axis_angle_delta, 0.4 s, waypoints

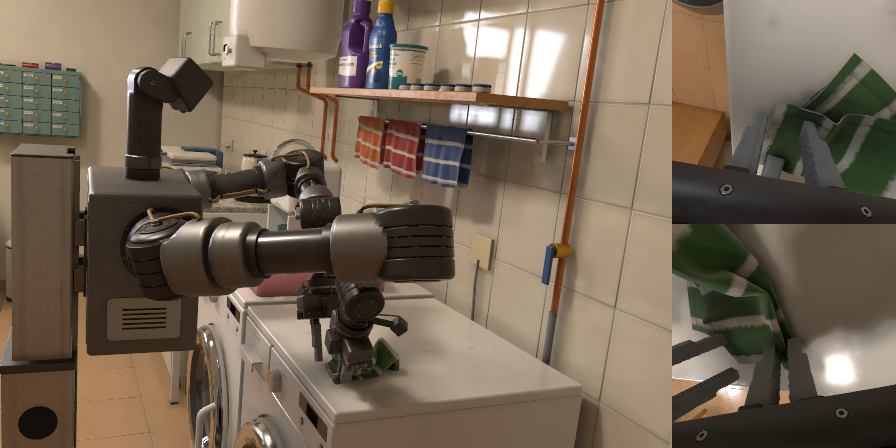R 417 -158 872, 12 43 -89, 1 -90 -44, 9. L 413 -79 877, 0 -38 -93, 100 2 0, 32. Base. Camera -50 -1242 1375, 36 92 -18, 93 -35 8

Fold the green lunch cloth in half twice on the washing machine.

right position: 0.0 0.0 0.0; gripper: 0.5
left position: 0.0 0.0 -0.5; rotation: 0.22 0.71 -0.67 0.2
base: 0.0 0.0 0.0
